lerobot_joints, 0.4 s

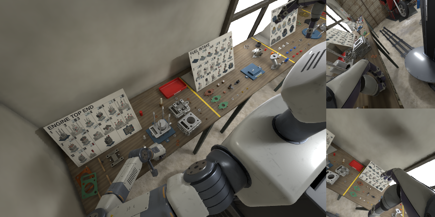R joints 51 121 4 122 126 -89 29, 274 -359 622, 0 0 -100, 100 0 0, 96, tips 15 -12 123, 21 106 124, 4 106 125, -13 107 122, -28 104 102. L joints 29 66 -75 111 86 -35 -60, 317 211 15, 0 0 -100, -4 100 0, 3, tips 16 -36 124, 23 -53 125, 6 -56 126, -9 -40 60, -21 -40 54. Torso joints 829. Base. Camera 87 344 950, 44 -31 -84, -58 -82 0
{"right_j1.pos": 50.7, "right_j2.pos": 121.1, "right_j3.pos": 4.4, "right_j4.pos": 122.0, "right_j5.pos": 125.8, "right_j6.pos": -89.4, "right_j7.pos": 29.2, "right_grip.pos": 100, "right_thumb_x.pos": 14.9, "right_thumb_y.pos": -12.0, "right_thumb_z.pos": 123.1, "right_index_x.pos": 21.1, "right_index_y.pos": 105.6, "right_index_z.pos": 124.2, "right_middle_x.pos": 3.9, "right_middle_y.pos": 106.2, "right_middle_z.pos": 125.3, "right_ring_x.pos": -12.6, "right_ring_y.pos": 106.7, "right_ring_z.pos": 121.6, "right_little_x.pos": -28.1, "right_little_y.pos": 104.4, "right_little_z.pos": 102.2, "left_j1.pos": 28.8, "left_j2.pos": 65.7, "left_j3.pos": -75.5, "left_j4.pos": 111.2, "left_j5.pos": 85.9, "left_j6.pos": -35.3, "left_j7.pos": -60.2, "left_grip.pos": 3, "left_thumb_x.pos": 15.8, "left_thumb_y.pos": -36.5, "left_thumb_z.pos": 124.3, "left_index_x.pos": 23.1, "left_index_y.pos": -53.1, "left_index_z.pos": 124.8, "left_middle_x.pos": 6.4, "left_middle_y.pos": -56.3, "left_middle_z.pos": 125.6, "left_ring_x.pos": -9.4, "left_ring_y.pos": -39.9, "left_ring_z.pos": 59.8, "left_little_x.pos": -21.3, "left_little_y.pos": -39.9, "left_little_z.pos": 54.4, "t1.pos": 829.1, "forward.pos": 0.0, "left.pos": 0.0, "turn_left.pos": 0.0}

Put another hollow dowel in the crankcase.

{"right_j1.pos": 50.8, "right_j2.pos": 121.1, "right_j3.pos": 4.4, "right_j4.pos": 122.0, "right_j5.pos": 125.8, "right_j6.pos": -89.4, "right_j7.pos": 29.2, "right_grip.pos": 100, "right_thumb_x.pos": 14.9, "right_thumb_y.pos": -11.9, "right_thumb_z.pos": 123.1, "right_index_x.pos": 21.1, "right_index_y.pos": 105.6, "right_index_z.pos": 124.3, "right_middle_x.pos": 3.9, "right_middle_y.pos": 106.2, "right_middle_z.pos": 125.3, "right_ring_x.pos": -12.6, "right_ring_y.pos": 106.7, "right_ring_z.pos": 121.6, "right_little_x.pos": -28.1, "right_little_y.pos": 104.3, "right_little_z.pos": 102.2, "left_j1.pos": 29.5, "left_j2.pos": 67.1, "left_j3.pos": -74.9, "left_j4.pos": 113.4, "left_j5.pos": 85.8, "left_j6.pos": -36.3, "left_j7.pos": -58.7, "left_grip.pos": 0, "left_thumb_x.pos": 15.3, "left_thumb_y.pos": -43.8, "left_thumb_z.pos": 122.1, "left_index_x.pos": 23.2, "left_index_y.pos": -52.0, "left_index_z.pos": 124.6, "left_middle_x.pos": 6.0, "left_middle_y.pos": -51.8, "left_middle_z.pos": 124.0, "left_ring_x.pos": -10.4, "left_ring_y.pos": -40.8, "left_ring_z.pos": 58.4, "left_little_x.pos": -21.3, "left_little_y.pos": -40.6, "left_little_z.pos": 52.7, "t1.pos": 829.1, "forward.pos": 0.0, "left.pos": 0.0, "turn_left.pos": 0.0}
